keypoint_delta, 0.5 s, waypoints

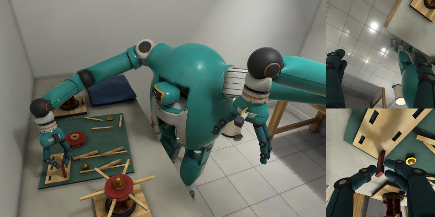R -376 706 617, 20 95 -26, 60 9 79, 13, tips 0 -16 146, 12 14 146, -12 15 146. L 230 426 462, 0 100 0, -75 0 66, 126, tips 0 75 145, 12 -74 147, -12 -74 147. Base. Camera 792, 2 57 82, 100 -4 0

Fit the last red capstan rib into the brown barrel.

R500500500508501511492499490t500510500i500492500m500492500 L500500500 B500500500
